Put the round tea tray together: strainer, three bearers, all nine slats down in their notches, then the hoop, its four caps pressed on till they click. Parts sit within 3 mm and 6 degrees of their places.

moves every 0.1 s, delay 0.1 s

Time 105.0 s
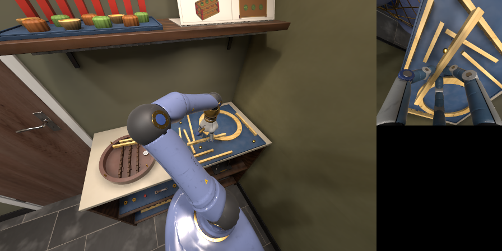C547 R523640359501600501472499596016t500483646i513508646m486508646e476553295

R444499498e479510475
R444499498e482510477
R445500499e484511479
R445500499e485511482
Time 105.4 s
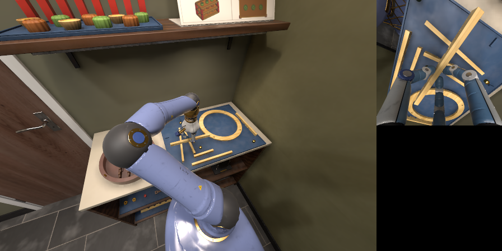C547 R500639359501600501473499596016t500483646i513508646m486508646e467558285

R444500500500501501500e486511484
R445500500e487512487
R446500500e488513490
R446500499e489513492
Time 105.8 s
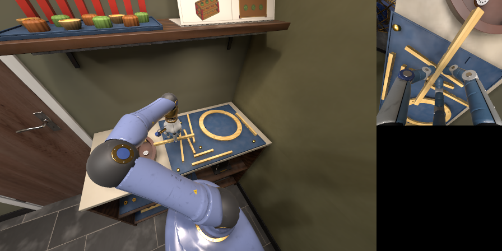C547 R477639358501600501474499597016t500483646i513508646m486508646e461563279

R445501499500501501500t500504499i500497499e489513494
R445500500e490513497
R445500499e490514499
R445500500e491515502
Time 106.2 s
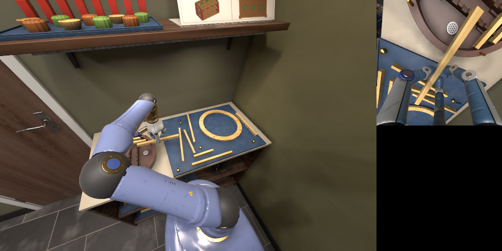C547 R455640358501600501475499597016t500483647i513508646m486508646e457570277

R445501500500501501500e491516505
R446502500e492516509
R445503500e492517511
R447504501e493518515
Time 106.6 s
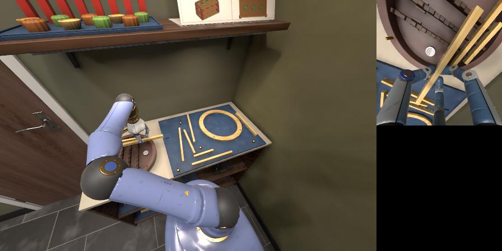C547 R431640357501600501476499597016t500483647i513508646m486508646e453577280

R451506501e494518517
R466511501500501502500e494516514
R482515501
R493512501
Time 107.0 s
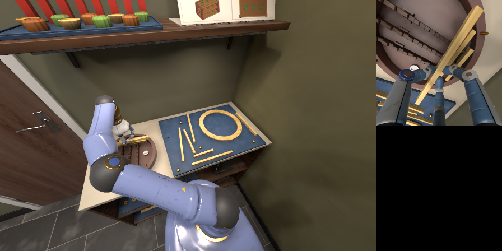C547 R414644357501600501477499597016t500483647i513508646m486508646e451584285

hold
hold
hold
R500500500
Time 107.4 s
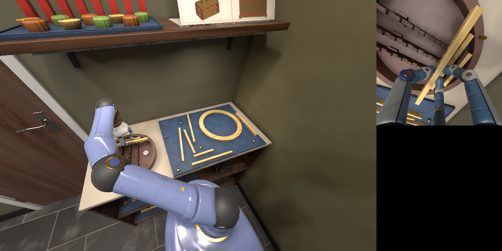C547 R413646358500600501477499597016t500483647i513508646m486508646e450584285

hold
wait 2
R500507501
R500515501499501500500
R500519501
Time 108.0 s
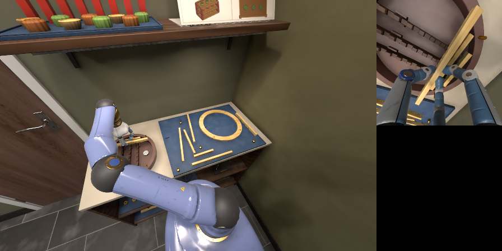C547 R413648358500600501477499597016t500483647i513508646m486508646e450585285

R501519501500501500500
R501516500
R500512500
R500507500
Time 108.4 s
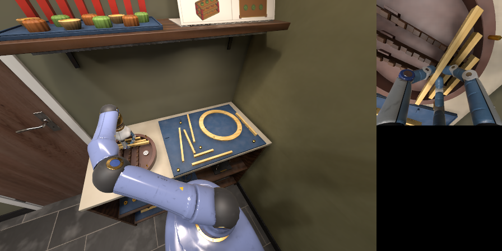C547 R413655358500600500478500598016t500483647i513508646m486508646e449588285

R500504500
R500503500
hold
hold
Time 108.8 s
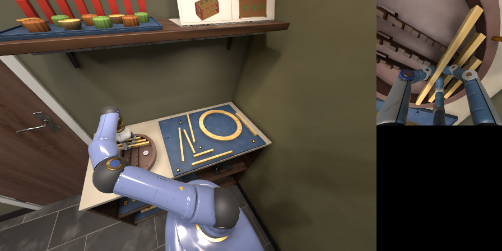C547 R413656358500600500478500598016t500484646i513508646m486509646e449588285

hold
hold
Rt500501499i500499500m500498500
Rt500499500i499500500m501500500
Ri501500500m499501500
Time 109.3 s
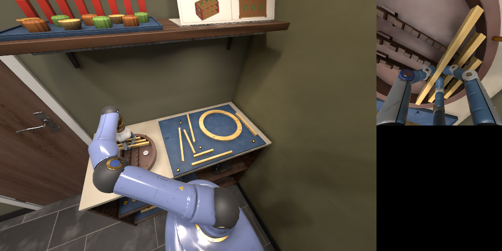C547 R413656358500600500478500598016t500483646i513509646m486509646e449588285

Rt500498501i502500500m498501500
Rt500497501i503501500m497501500
Ri503501500
Rt500496501m497500500
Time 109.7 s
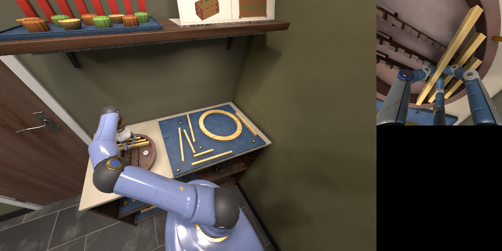C547 R413657358500600500478500598020t500483645i516510646m485510646e449588285

Rt500496501
R500500500t500495501
R501495500m499501500
R501493500t500495502
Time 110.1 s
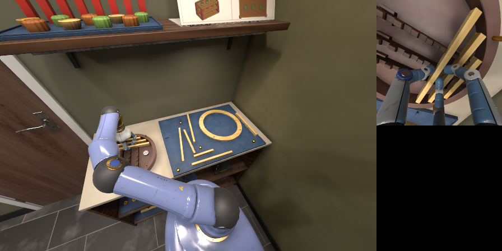C547 R413656358500600500478500598024t500479646i517510646m483510646e449588285

R500494500t500499500i501500500
hold
Rt500501500i501501501m499500501
Ri501501501
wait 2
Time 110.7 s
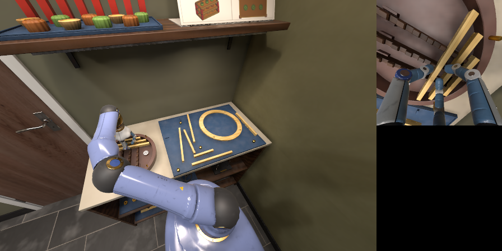C547 R413655358500600501478499598027t500479647i518511647m481511647e449587285

hold
R504490500500496500500e501496499
R510481501500491500500e503491497
R520479502500486500500
R528483503500483500500
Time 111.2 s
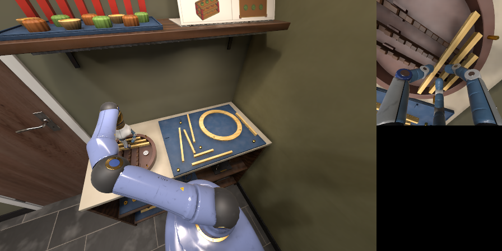C547 R417649358499600501467499594027t500479647i518511647m481511647e450583284

R533488503500482500500
R536491503500481499500
R536495503500481499500e507485496
R536496504500481499500e507487497
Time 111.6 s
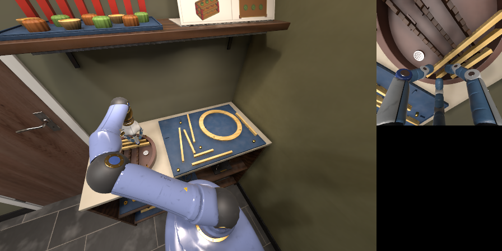C547 R431645360499600501443499582027t500479647i518511647m481511647e454575282

R536498504500482499500e508486499
R536498504500482499500e509485501
R536499503500481499500e510485501
R536500503500481499500e510486502
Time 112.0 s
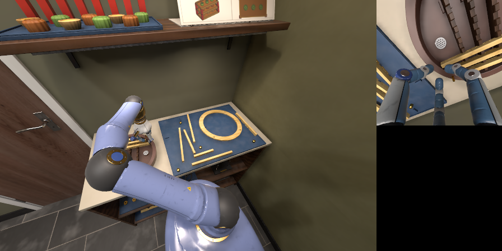C547 R446644361499600500423499564027t500479647i518511647m481511647e458569282

R536500504500481499500e511486504
R536499504500482500500e511486505
R536500504500482500500
R536500504500481499500
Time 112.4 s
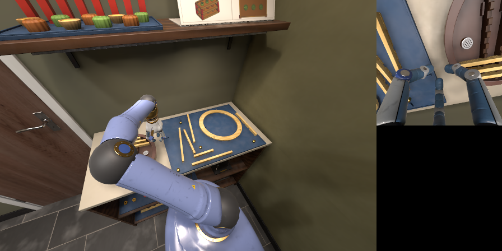C547 R461644363498600500409498541027t500479647i518511647m481511647e463563284

R536501504500481499500
R536501503500482499500
R536503503501482499500e513489509
R535505504501481499500e512491510
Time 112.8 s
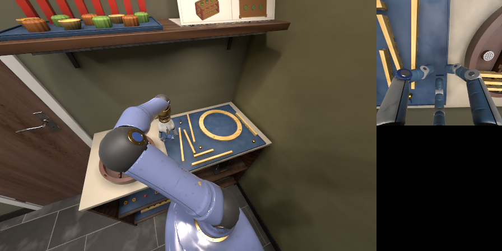C547 R476645364499600500401499515027t500479647i518511647m481511647e469557287

R534509504500481499500e512493513
R532512504500482500500e512494515
R522517502500488500500
R511520500500493499500
